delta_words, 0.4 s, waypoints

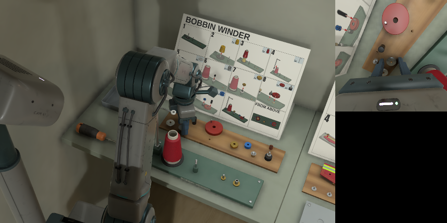R 57 1021 929, 0 100 0, 18 0 -98, 40. Base. Camera 1046, 1 72 70, 100 -1 0

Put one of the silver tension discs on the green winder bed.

R up 4 close 20 B500500500
